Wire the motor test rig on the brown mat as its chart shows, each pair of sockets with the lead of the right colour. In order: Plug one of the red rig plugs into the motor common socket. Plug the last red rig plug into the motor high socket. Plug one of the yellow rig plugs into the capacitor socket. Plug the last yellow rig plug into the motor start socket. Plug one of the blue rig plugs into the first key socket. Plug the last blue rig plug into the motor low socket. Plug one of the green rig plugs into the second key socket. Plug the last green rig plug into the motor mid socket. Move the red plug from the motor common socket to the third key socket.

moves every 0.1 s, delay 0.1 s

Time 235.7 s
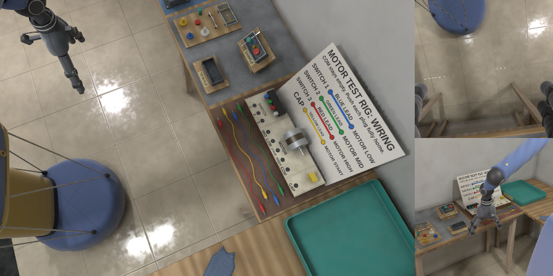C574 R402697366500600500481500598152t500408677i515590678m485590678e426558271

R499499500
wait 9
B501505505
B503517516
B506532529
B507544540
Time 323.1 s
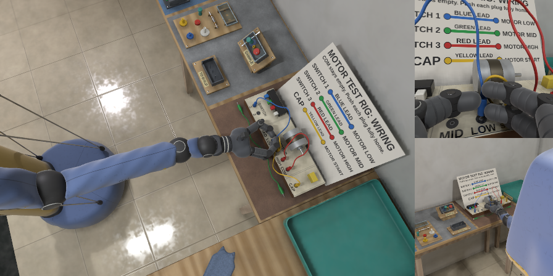C574 R566753318598516515515500401002t500485659i515506661m485512661e379721270

R499508500
R498509500
R498511500
R499512500
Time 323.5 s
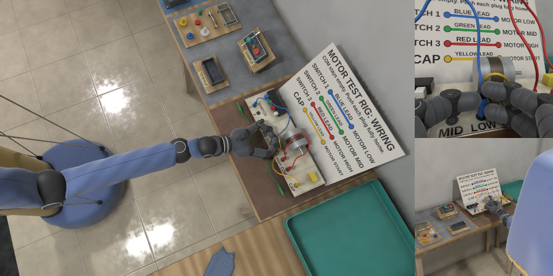C574 R566754318598516515515501401002t500485659i515506661m485512661e380721270

hold
hold
R499505500
R499502501t500511493i500493494m500491494
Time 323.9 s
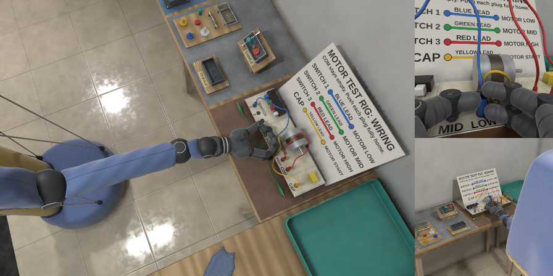C574 R566755318598515515515501401002t500485659i515506661m485512661e380721270

R499500501t500501496i500505497m500501497
R499498501t500494499i500512499m500508499
R496498500t500493500i500513500m500509500
R493496499i500511502m500508501
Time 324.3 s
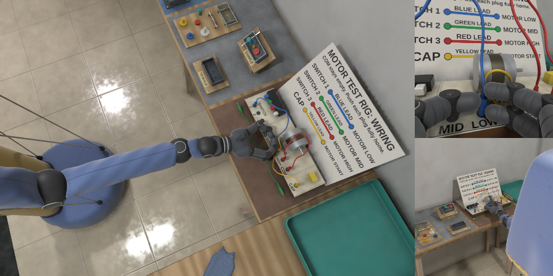C574 R566756318597517515515500401006t500484657i515511659m485513659e380721270

R485495497i500505501
R477493497500500501500i500501500m500501500
R466488499499498507500m500499500e473508484
R459481503497495513500m500499500
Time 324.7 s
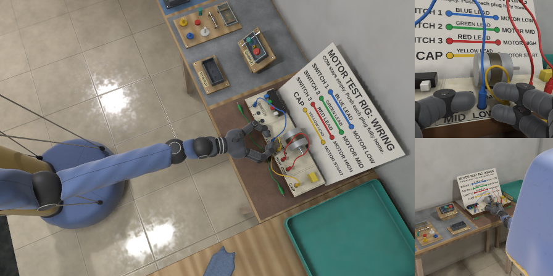C574 R559754318597519515515501401021t500478659i515521660m485521660e370724267

R454477505496493518500
R453476510495493522500
R458482523493492525500
R466490537491492527500e517496515
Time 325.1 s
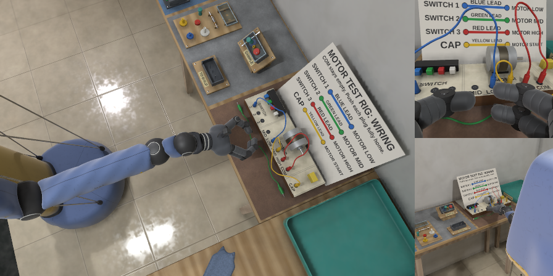C574 R539746321586546522524501403020t500478659i515520660m485520660e361726263

R477499547491493527500e534492525
R484505552491495527500e545488532
R487508555491495526500e551484537
R488509554490495526500
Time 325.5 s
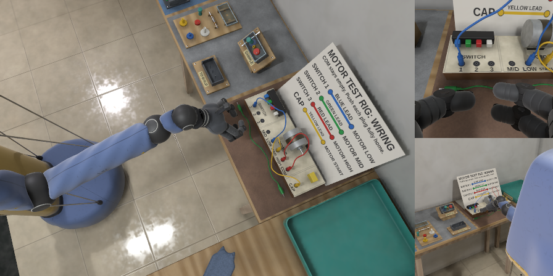C574 R530748341561576521533500405020t500478659i515520660m485520660e377722274

R491515547490495525500
R494520537490496524500
R496521522492498519500
R498518509495499513500
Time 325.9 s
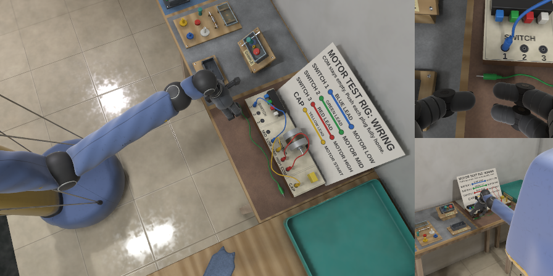C574 R526756358531594512538499408020t500478659i515520660m485520660e395713288

R499511501498499507500
hold
R499499501
hold
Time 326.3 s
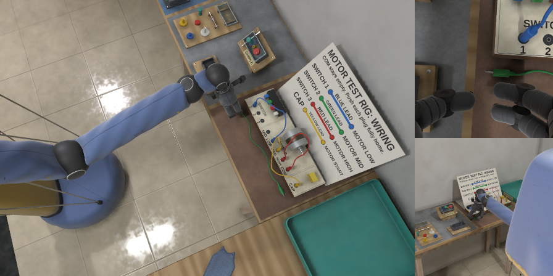C574 R526761359522597510539500408020t500478659i515520660m485520660e397711291

R501499502499500501500
R507502505497500506500
R515505508495501511500
R518507510493500514500
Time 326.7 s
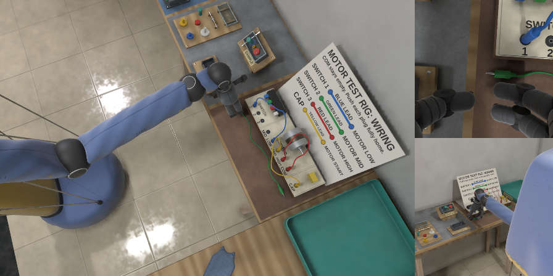C574 R528762360516598507539500408020t500478659i515520660m485520660e405706296

R517508508493500514500
R509509505496500509500
R500509501
R490506497
